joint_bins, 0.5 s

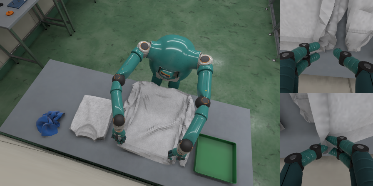R joints 103 43 -62 48 -107 76 117, 751 -214 88, 34 0 -94, -1 100 0, 0, tips 0 -5 142, 12 8 145, -12 8 144. L joints 108 33 -73 27 -92 76 108, 743 187 60, 20 -5 -98, 0 100 -5, 24, tips 0 21 146, 12 -20 146, -12 -20 147. Torso joints 406. Base. Camera 922 -17 1218, -45 -13 -88, -29 96 1

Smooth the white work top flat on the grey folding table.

128 128 128 128 128 128 128 0 128 128 128 128 128 128 128 128 128 125 122 128 120 129 125 125 116 128 135 128 128 122 128 128 121 128 128 128 128 128
